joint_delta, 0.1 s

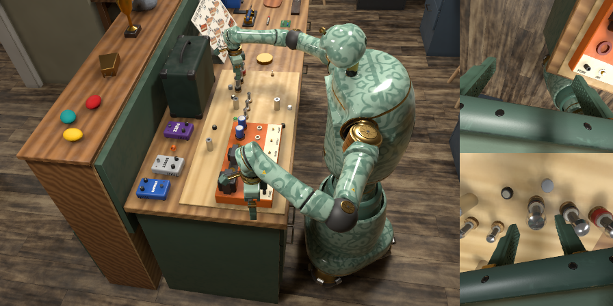R joints 74 59 -50 80 120 -130 -135, 538 -457 919, -1 0 -100, 27 -96 0, 52. L joints 112 74 -81 108 151 -137 87, 439 400 1043, 0 0 -100, 0 -100 0, 110. Torso joints 257. Base. Camera 389 1149 2079, 10 -68 -73, -100 -5 -8

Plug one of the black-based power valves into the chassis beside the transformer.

R459494514499455545468501 B500500500
